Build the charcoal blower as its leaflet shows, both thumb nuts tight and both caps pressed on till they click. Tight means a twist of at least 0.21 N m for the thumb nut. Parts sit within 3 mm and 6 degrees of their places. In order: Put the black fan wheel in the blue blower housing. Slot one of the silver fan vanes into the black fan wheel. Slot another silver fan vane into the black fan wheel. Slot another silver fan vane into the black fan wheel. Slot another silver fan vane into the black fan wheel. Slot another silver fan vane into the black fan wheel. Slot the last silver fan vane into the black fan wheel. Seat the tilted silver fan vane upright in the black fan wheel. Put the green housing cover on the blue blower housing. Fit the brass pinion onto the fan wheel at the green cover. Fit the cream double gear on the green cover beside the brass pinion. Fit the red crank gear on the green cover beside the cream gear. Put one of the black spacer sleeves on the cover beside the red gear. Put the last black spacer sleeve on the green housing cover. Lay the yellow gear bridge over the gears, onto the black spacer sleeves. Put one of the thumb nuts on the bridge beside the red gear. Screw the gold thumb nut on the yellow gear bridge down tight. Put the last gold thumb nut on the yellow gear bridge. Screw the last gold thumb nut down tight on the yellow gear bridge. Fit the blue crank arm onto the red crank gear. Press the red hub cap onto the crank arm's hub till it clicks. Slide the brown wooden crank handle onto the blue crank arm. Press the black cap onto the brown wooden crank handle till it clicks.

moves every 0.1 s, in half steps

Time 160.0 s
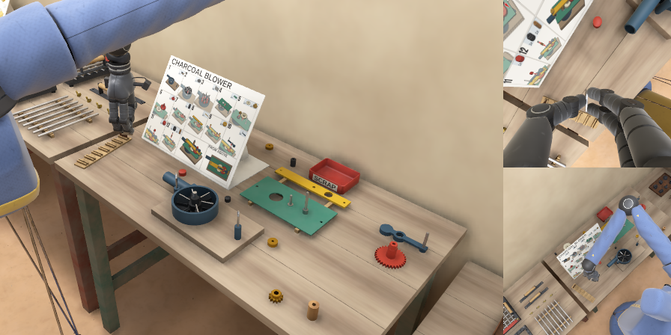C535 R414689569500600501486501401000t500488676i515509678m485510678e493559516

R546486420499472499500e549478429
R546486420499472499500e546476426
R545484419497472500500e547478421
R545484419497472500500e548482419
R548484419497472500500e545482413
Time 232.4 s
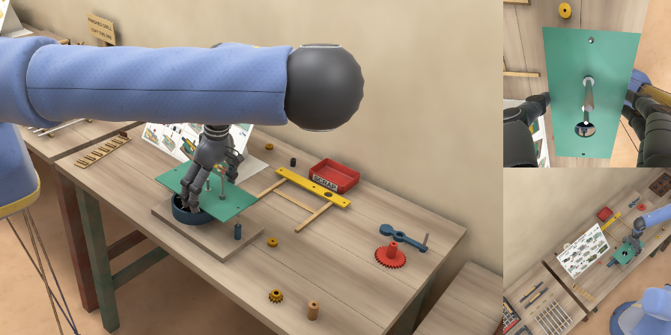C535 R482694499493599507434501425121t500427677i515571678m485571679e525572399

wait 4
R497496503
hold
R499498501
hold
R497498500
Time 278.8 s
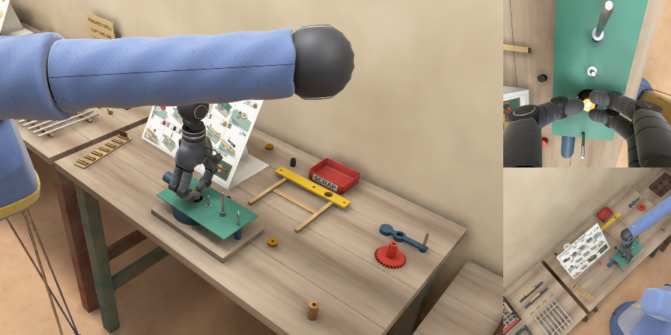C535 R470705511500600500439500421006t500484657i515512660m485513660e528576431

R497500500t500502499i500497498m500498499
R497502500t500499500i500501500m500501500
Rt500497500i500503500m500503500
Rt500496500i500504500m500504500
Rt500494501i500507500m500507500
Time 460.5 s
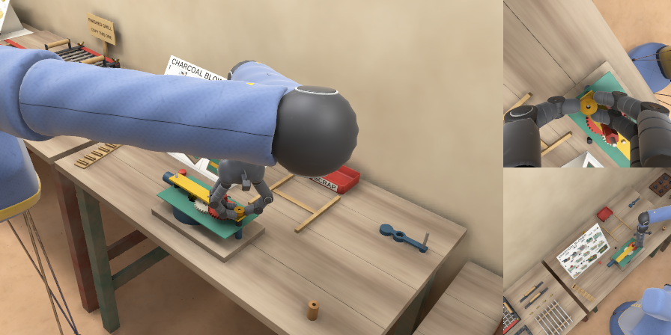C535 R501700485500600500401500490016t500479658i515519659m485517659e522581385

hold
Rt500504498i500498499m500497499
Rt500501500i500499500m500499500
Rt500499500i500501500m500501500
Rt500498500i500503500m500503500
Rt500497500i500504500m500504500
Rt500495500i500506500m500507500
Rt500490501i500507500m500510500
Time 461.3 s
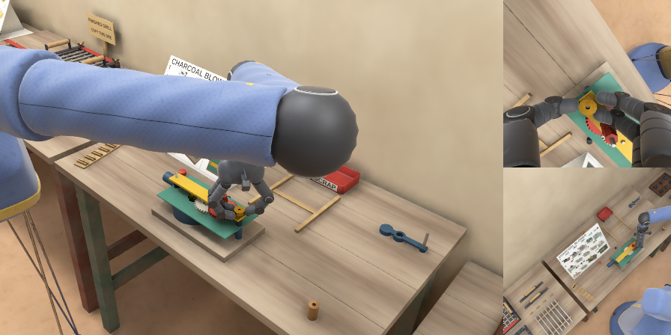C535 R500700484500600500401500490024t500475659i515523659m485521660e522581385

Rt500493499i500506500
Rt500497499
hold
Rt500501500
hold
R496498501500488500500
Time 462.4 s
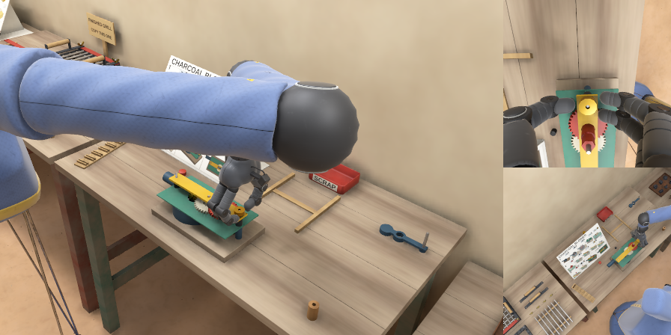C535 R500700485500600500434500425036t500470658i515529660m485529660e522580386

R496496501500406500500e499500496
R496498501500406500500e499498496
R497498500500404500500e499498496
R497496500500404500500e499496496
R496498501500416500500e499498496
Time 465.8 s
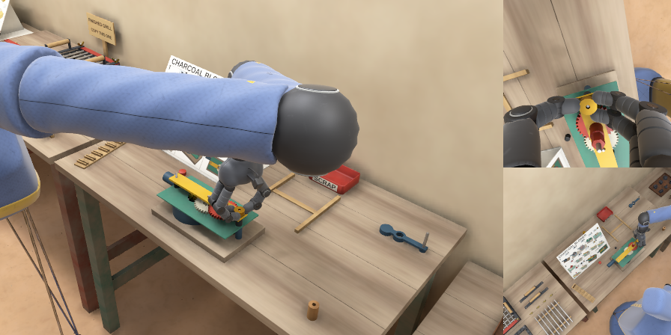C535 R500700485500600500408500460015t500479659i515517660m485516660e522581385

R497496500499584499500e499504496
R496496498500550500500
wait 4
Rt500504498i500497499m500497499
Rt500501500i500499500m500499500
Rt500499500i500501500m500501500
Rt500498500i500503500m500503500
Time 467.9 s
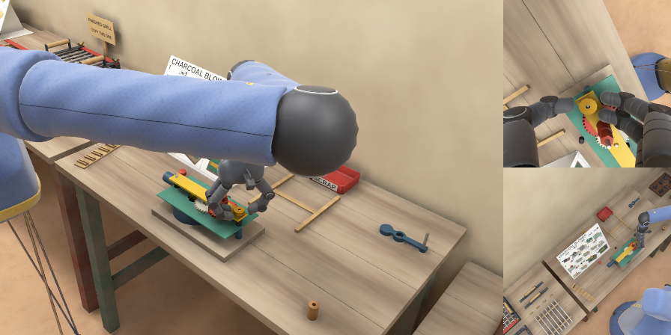C535 R500700484500600500405500468038t500469659i515529660m485529660e522581385

R496498501500406500500e499496499
R496498501500404500500e500492500
R496496501500404500500e499496499
R497498500500406500500e499498496
R497500500500406500500e499502496
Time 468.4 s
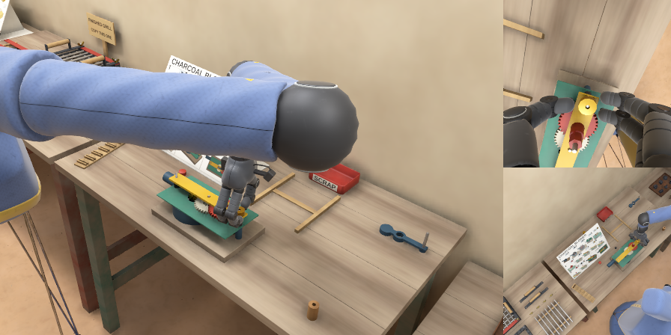C535 R500700485500600500464500407038t500469659i515529660m485529660e522580386

R499494501501404499500e497496497
R494498500501404499500e497498494
R494496500500416500500
R497496500500452500500
hold
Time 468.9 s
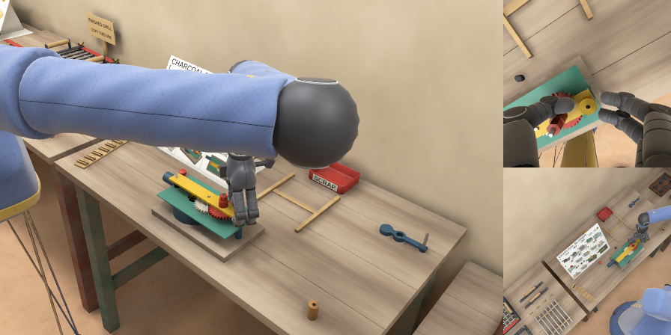C535 R500700485500600500528500404038t500469659i515529660m485529660e522579386

hold
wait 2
Rt500506500i500495500m500494500
hold
Ri500495500
Rt500503500i500495500m500494500
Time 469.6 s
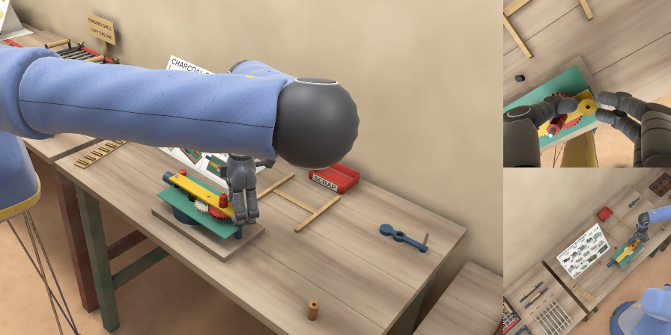C535 R500700485500600500527500404028t500474659i515525660m485524660e522579386

Ri500495500m500495500
Rt500503500i500495500m500494500
Rt500504500i500495500m500494500
Rt500504499i500495500m500498499
R496498501500510500500t500499499i500495500m500500499
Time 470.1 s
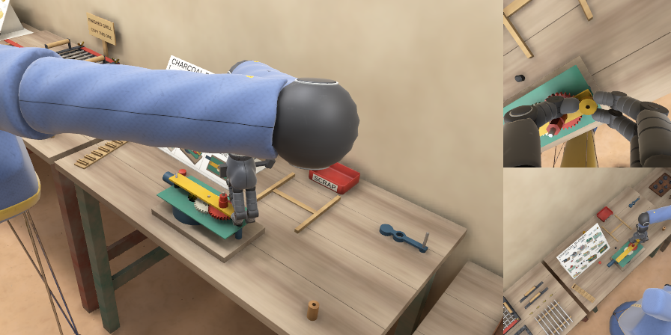C535 R500700484500600500527500404018t500477660i515518660m485518661e522579386

R497498500500546500500t500501499i500499500m500498499
R497498500500578500500t500503498i500498498m500495498e497506497
R497498500500594500500t500506497i500497498m500494498e497504497
R496496501500596500500t500506497i500497498e499506496
R497496500500596500500t500506497i500496498m500495498e499508493
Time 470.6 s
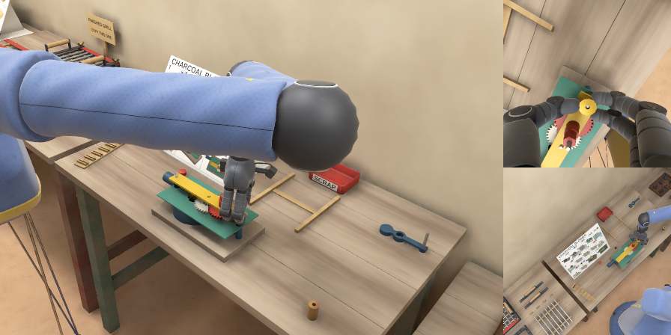C535 R500700484500600500464500407016t500478658i515517660m485516660e522580386

R497496500499596499500m500495498e500508494
R497496500499596499500i500495498m500494498e499510496
R497496500500594500500t500506498e498508491
R497496500501594499500e498506491
R497496500500584500500e497506494
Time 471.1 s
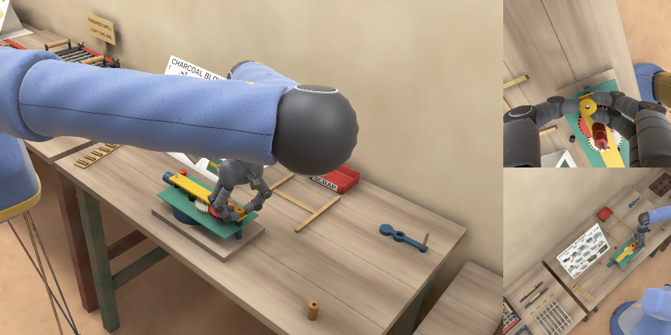C535 R500700484500600500405500468015t500478659i515516660m485516660e522581385

R497496500500548500500
R497496500500516500500
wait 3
Rt500504498i500497498m500497498
Rt500501500i500499500m500499500
Rt500499500i500501500m500501500
Rt500497500i500503500m500502500
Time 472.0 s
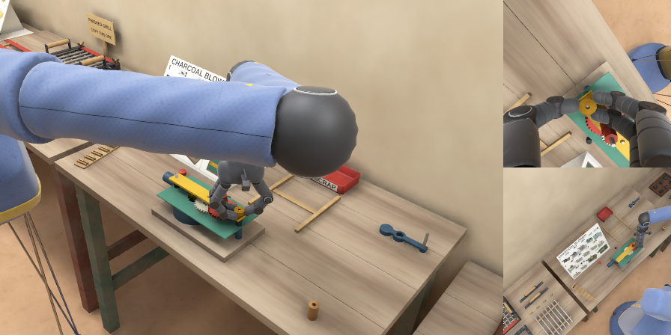C535 R500700484500600500401500489017t500477659i515517660m485517661e522581385

Rt500496500i500504500m500504500
Rt500495500i500507500m500507500
Rt500493500i500510500m500512500
Rt500496500m500509500
Ri500505500
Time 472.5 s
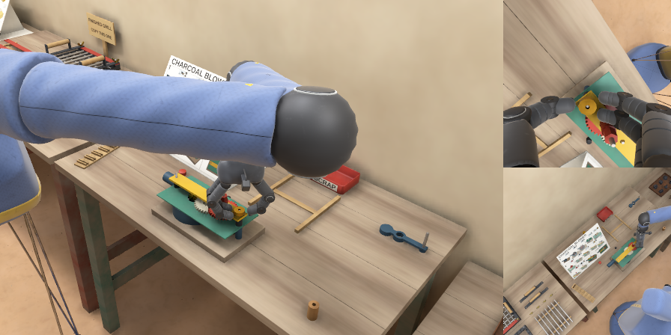C535 R500700484500600500401500489035t500470659i515527660m485528661e522581385

Rm500501500
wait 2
R497496500499488499500
R499496501499454499500
R497498503500422500500e500498494
R496498501500408500500e499496496
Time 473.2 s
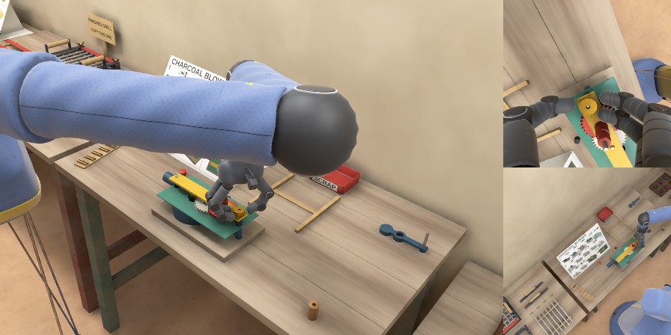C535 R500700484500600500408500460036t500470659i515528660m485528661e522581386

R497498500500404500500e499496496
R497498500500404500500e497500497
R496496501500406500500e499496496
R496498501500406500500e499500496
R497494503500406500500e500498497
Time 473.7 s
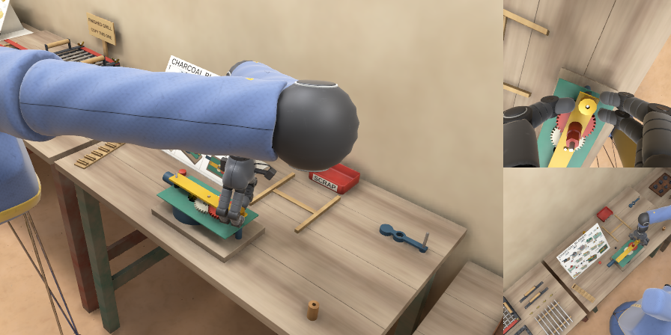C535 R500700485500600500472500404036t500470659i515528660m485528661e522579386

R496498501500404500500e499498496
R496498501500416500500e499498496
R496498498500452500500
hold
hold
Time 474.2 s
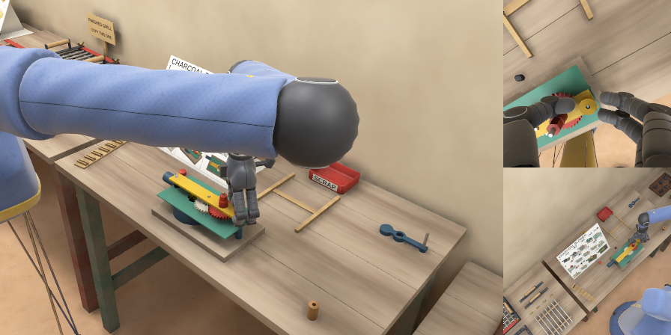C535 R500700484500600500528500404036t500470659i515528660m485528661e522579386

hold
Rt500506500i500495500m500494500
hold
Ri500495500
Rt500503500i500495500m500494500
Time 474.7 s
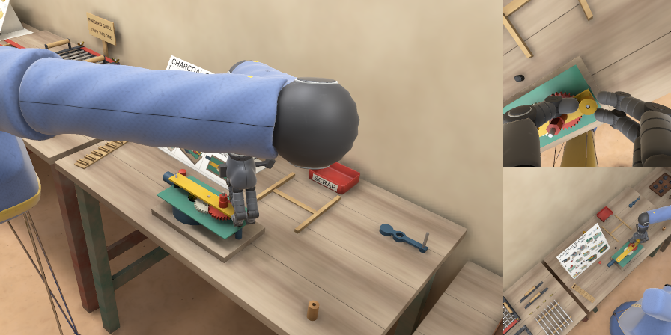C535 R500700484500600500527500404025t500476659i515523660m485523661e522579386

Ri500495500m500494500
Rt500502500i500495500m500494500
Rt500503500i500495500m500494500
Rt500499499i500495499m500499499
R499498501500510500500t500500499i500499499m500499499
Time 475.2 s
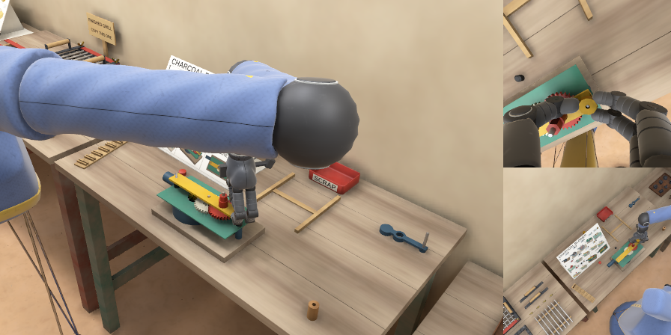C535 R500700484500600500527500404018t500477659i515518661m485517661e522579386

R499498501500546500500t500502498i500498499m500497498
R499496501500578500500t500505498i500497499m500495498e499504493
R499496501501592499500t500506497i500496498m500494497e497504494
R497496503500596497500e500506494
R497496500500596500500t500506498i500495498m500493498e498510491
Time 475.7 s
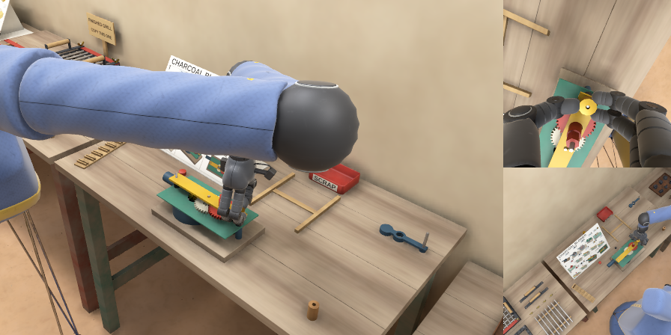C535 R500700485500600500456500410016t500478658i515516660m485516660e522580386

R499496501500596500500i500496498e499508493
R497496500500596500500m500494498e497508494
R497496500500596500500e497506497
R497496500500596500500e497508494
R497496500500582500500e497506494
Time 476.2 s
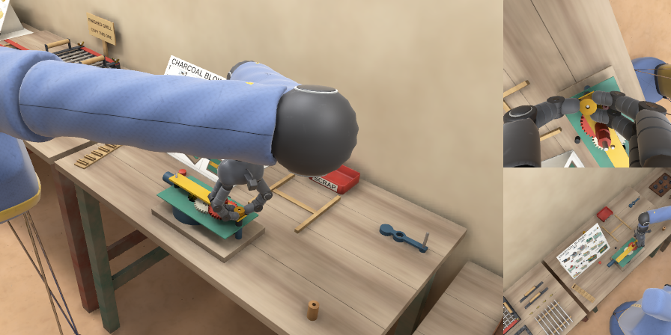C535 R500700484500600500403500476015t500479659i515516660m485516660e522581385

R497496500500548500500
hold
Rt500504498i500497499m500495498
hold
Rt500503499i500498500m500497499
Rt500501500i500499500m500499500
Rt500499500i500501500m500501500
Rt500498499i500502499m500502499
Rt500496499i500504499m500504499
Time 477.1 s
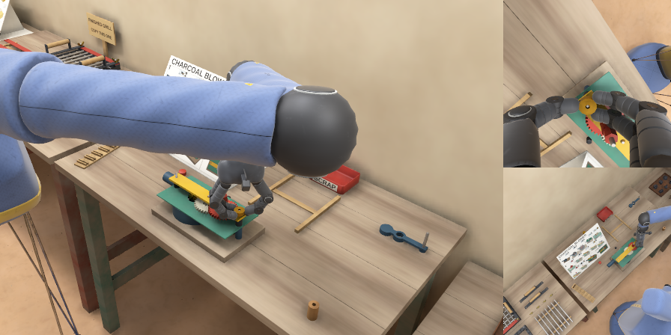C535 R500700484500600500401500489018t500477659i515518660m485517661e521581385

Rt500495500i500506499m500507499
Rt500493500i500511500m500512500
Rt500496500i500508500m500509500
Rm500505500
Ri500501500
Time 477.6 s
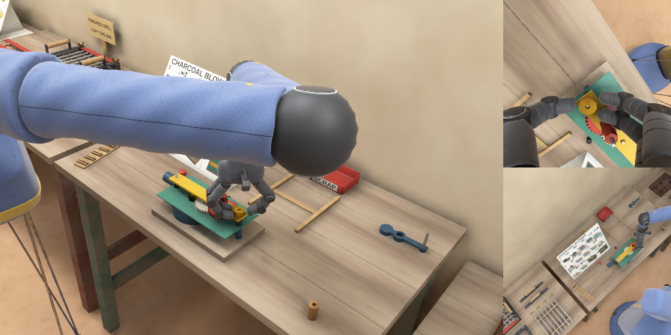C535 R500700484500600500401500489036t500470658i515528660m485528660e522581385

hold
hold
R497498500499488499500
R497498500499454499500
R497498503500422500500
R497496503500408500500e499498496
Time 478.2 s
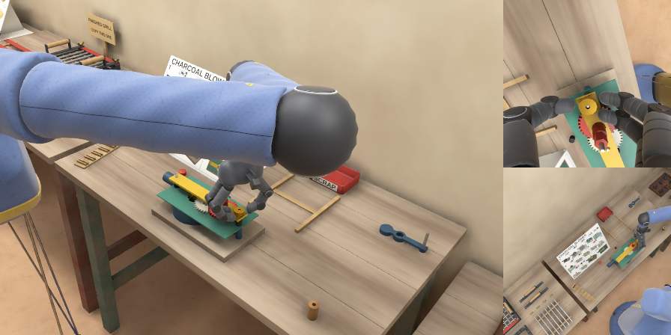C535 R500700485500600500412500452036t500470658i515528660m485528660e522581385

R496496501500406500500e500490497
R496496501500406500500
R496498501500404500500
R497500500500404500500
R497496500500404500500e497496494
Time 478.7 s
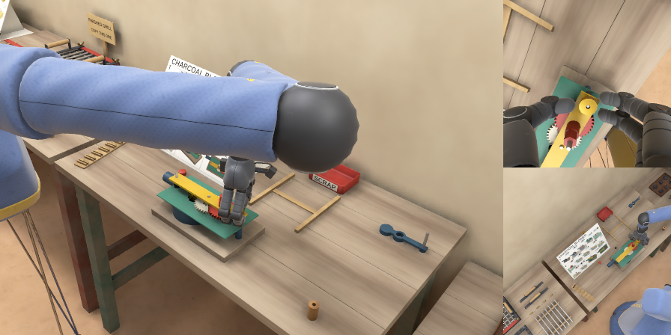C535 R500700485500600500480500402036t500470658i515528660m485528660e522580386

R497496500500404500500e497494497
R496496501500416500500e499494496
R496494501500452500500
R497496500500484500500
hold
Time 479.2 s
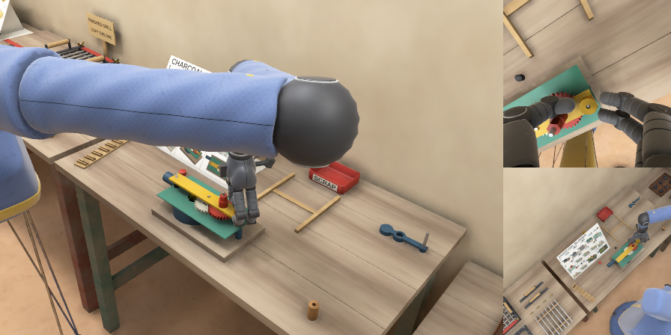C535 R500700485500600500528500404036t500470658i515528660m485528660e522578387

R497498500
Rt500506500i500495500m500495500
hold
Rm500495500
Ri500495500m500495500
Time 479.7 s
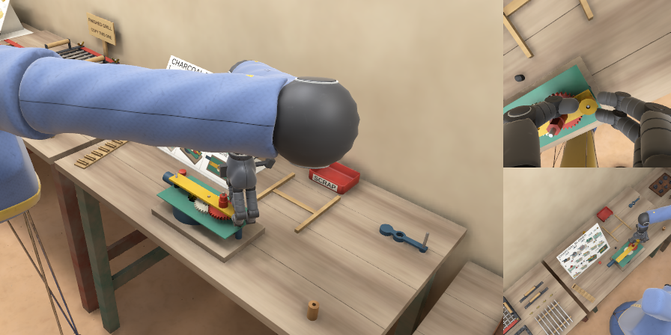C535 R500700485500600500528500404025t500476658i515523660m485523660e522578387

Rt500502500i500495500m500495500
Rt500502500m500495500
Rt500503500i500495500m500495500
Rt500504500i500495500m500495500
R497496500500512500500t500499500i500500501m500499500
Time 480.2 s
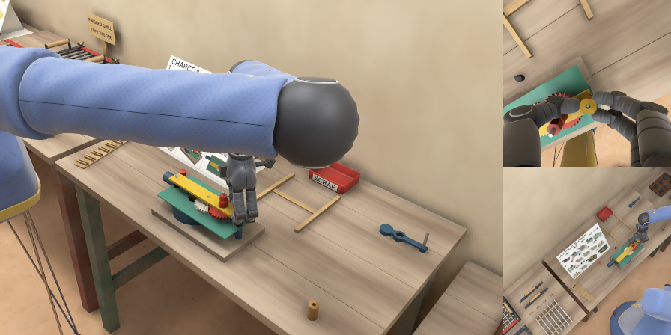C535 R500700485500600500528500404018t500478659i515518660m485518661e522578386

R497498500500546500500t500501499i500499499m500498499
R499498501500578500500t500504497i500498498m500497498
R499498501500594497500t500506496i500496497m500496497e499506496
R497496500500594497500t500505497e499502496
R497496500500596500500t500506498i500495498m500495498e499502493
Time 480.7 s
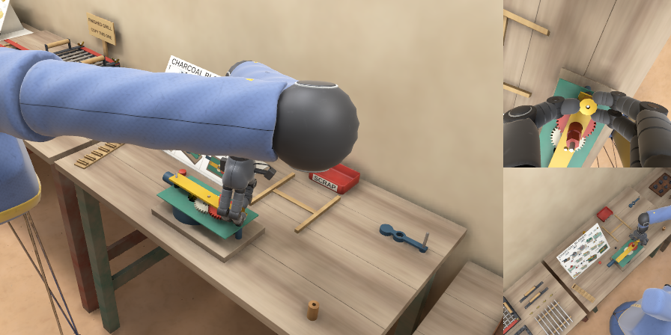C535 R500700485501600500456500410016t500479658i515517659m485517659e522580386

R497496500500596500500
R497496500500596500500
R497496500500594500500
R497496500500594500500e498506491
R497496500500584500500e497502494
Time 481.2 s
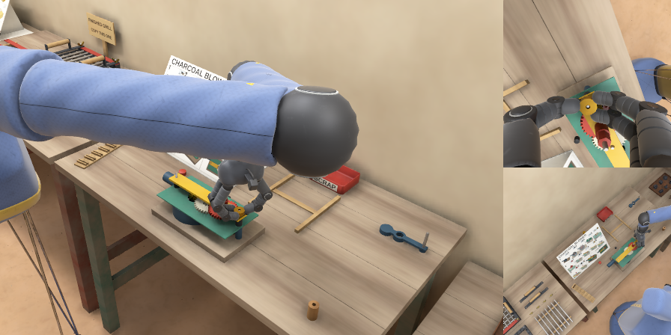C535 R500700484500600500405500468015t500479658i515517659m485516660e522581385

R497496500500550500500
hold
hold
R497496500499500499500t500505498
Rt500502499i500498499m500498499
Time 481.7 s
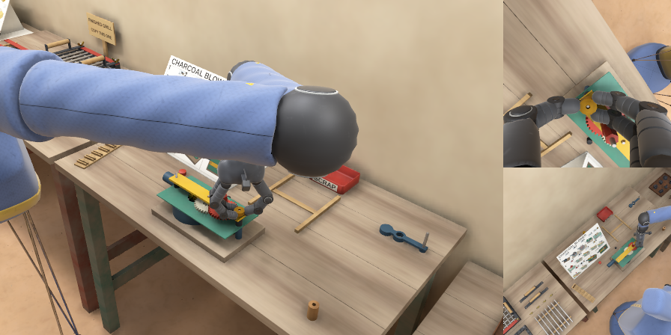C535 R500700484500600500401500490015t500479658i515517660m485516660e522581385

Rt500499500i500501500m500501500
Rt500498500i500502500m500502500
Rt500497500i500503500m500503500
Rt500496500i500504500m500504500
Rt500492500i500510500m500511500
Rt500495500i500508500m500509500
Rm500506500
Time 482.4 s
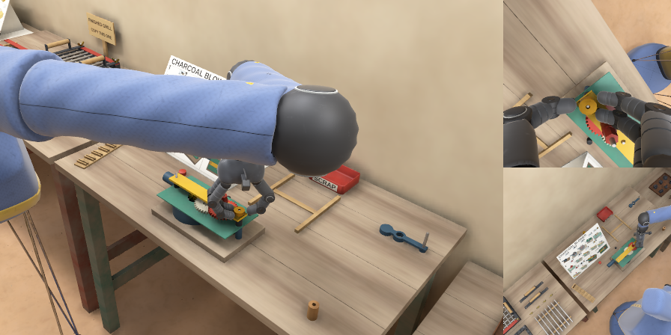C535 R500700484500600500401500489033t500471658i515526660m485526660e522581386

hold
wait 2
R497498500500498500500
R496498501500472500500
R496496501500436500500
R496496501500412500500e499496493
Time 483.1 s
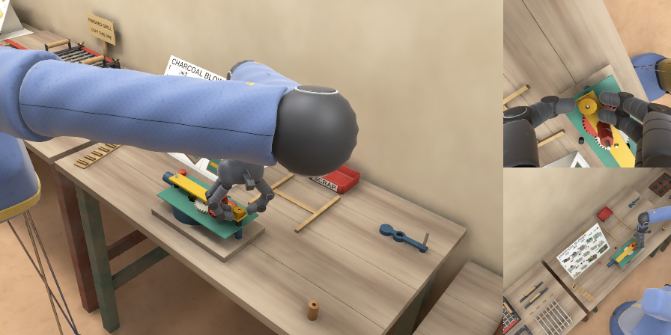C535 R500700484500600500403500476035t500470658i515528660m485528660e522581386

R496498501500406500500e499494496
R496498501500404500500e499496496
R497498500500404500500e499496496
R497496500500406500500
R496496501500406500500
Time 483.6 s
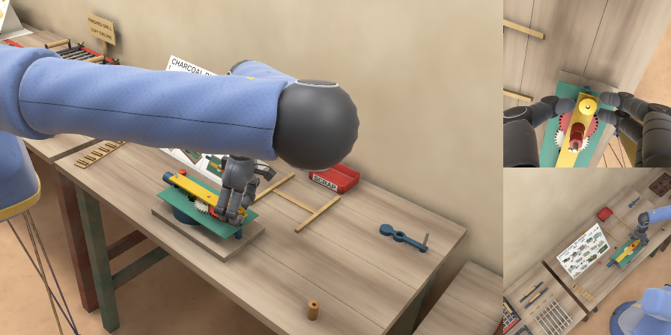C535 R500700485500600500464500407035t500470658i515528660m485528660e522579386

R496498501500404500500
R497498500500406500500e497496497
R497498500500432500500
hold
R497494500500494500500
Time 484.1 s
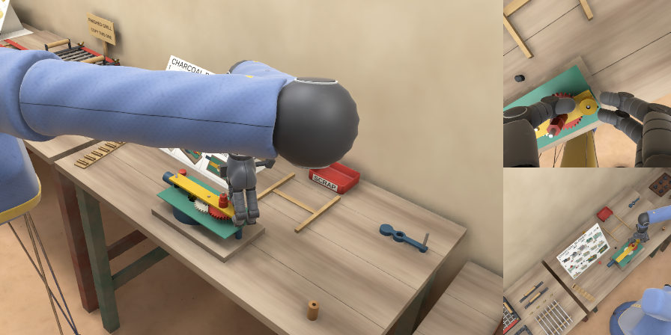C535 R500700485500600500528500404035t500470658i515528660m485528660e522579387

hold
R497498500t500503500i500499500m500498500
Rt500506500i500495500m500495500
hold
Ri500495500m500495500
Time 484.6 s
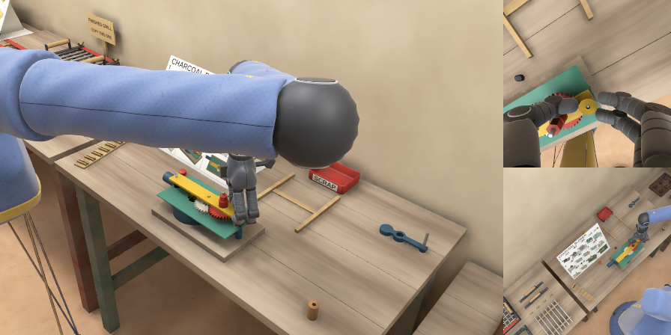C535 R500700485500600500528500404027t500475658i515524660m485524660e522579386

Rt500502500i500495500m500495500
Rt500502500i500495500m500495500
Rt500503500i500495500m500495500
Rt500503500i500495500m500495500
Rt500498500i500495500m500499500
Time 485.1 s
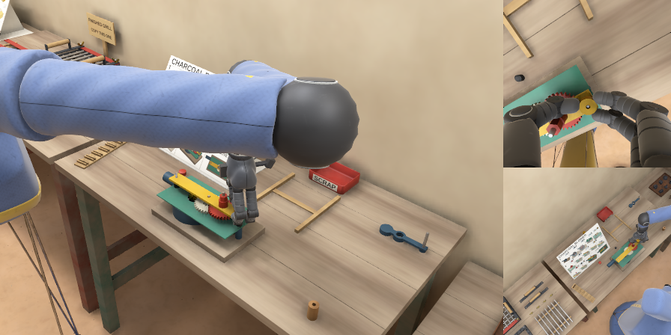C535 R500700485500600500528500404017t500478659i515518660m485518660e522579386

R497498500500528500500t500500499i500499499m500499499
R497498500500566500500t500503498i500499498m500498498
R499498501501588499500t500506497i500498498m500496498e499506493
R499496501500596497500t500506497e500502494
R497496500500594500500t500506498i500496499m500495499e497504497
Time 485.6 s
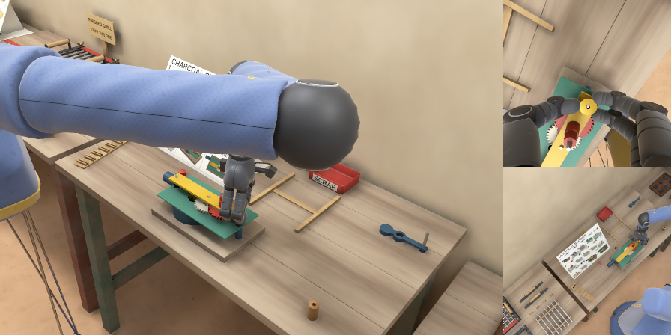C535 R500700485500600500464500407016t500479658i515517659m485517660e522579386

R497496500500596500500e498510491
R497496500500596500500e498510491
R497496500500596500500m500495498e499508493
R497496500500596500500e498508491
R497498500500592500500e497506497
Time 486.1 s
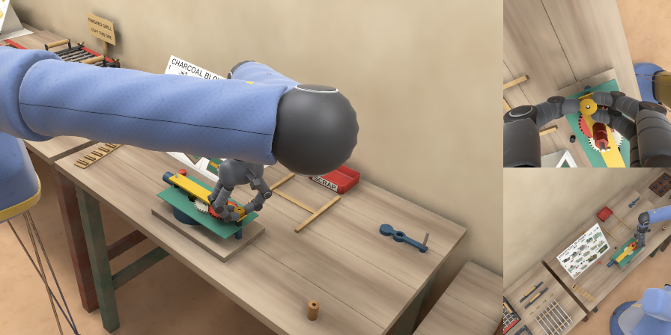C535 R500700484500600500408500460015t500479658i515517660m485517660e522581385

R497496500499566499500
R497496500499530499500
hold
R496496501500500500500
Rm500496498
Rt500502499i500498499m500498499
Rt500499500i500501500m500501500
Rt500498500i500502500m500502500
Rt500497500i500503500m500503500
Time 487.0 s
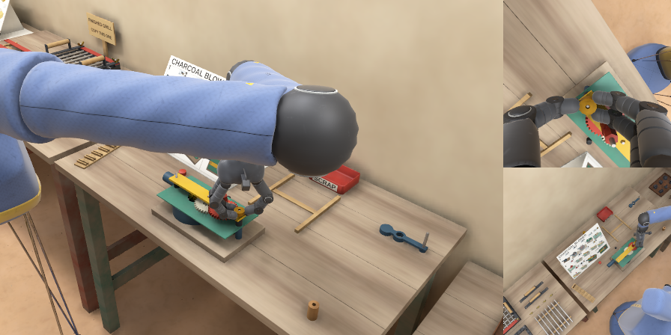C535 R500700484500600500401500489018t500477659i515517660m485518660e522581386

Rt500496500i500504500m500504500
Rt500492500i500510500m500510500
Rt500495500
hold
hold
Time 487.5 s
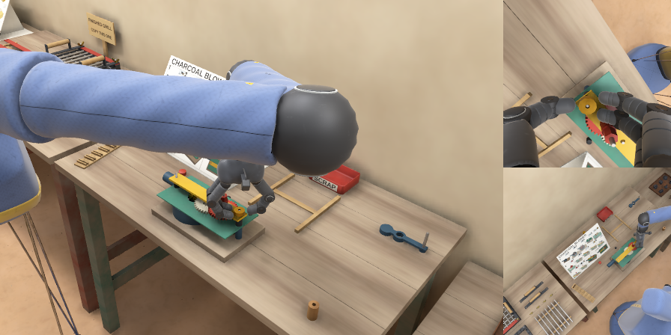C535 R500700484500600500401500489035t500470659i515527660m485527660e522581386

hold
hold
hold
R497498500500472500500
R497498500500434500500
R497496500500412500500e499498493
